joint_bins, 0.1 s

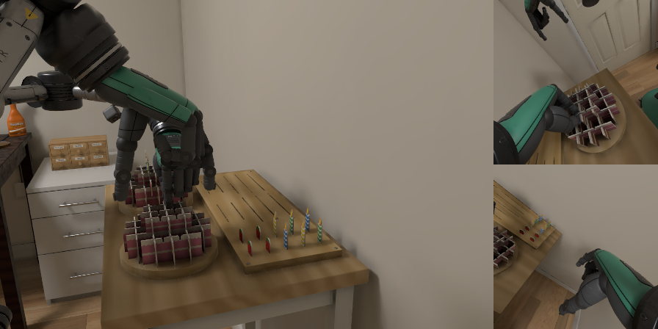R joints 74 61 -31 132 68 -106 52, 448 -220 203, 0 -1 -100, 100 0 0, 60, tips 15 -6 125, 15 94 126, 6 44 74, -10 40 66, -21 39 60. L joints 101 52 -91 106 118 -53 -38, 475 51 69, -6 -14 -99, -11 98 -13, 0, tips 14 -41 124, 17 -52 126, 7 -44 64, -10 -42 57, -22 -41 52. Torso joints 180. Base. Camera 399 -671 355, 29 92 -28, 95 -30 -1

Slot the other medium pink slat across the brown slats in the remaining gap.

138 117 109 123 117 129 136 120 128 131 128 128 125 128 128 128 128 128 128 128 128 128 128 134 128 131 128 131 123 131 0 128 128 128 128 127 128 128 128 128 128 128 128 128 128 128 127 128 128 128
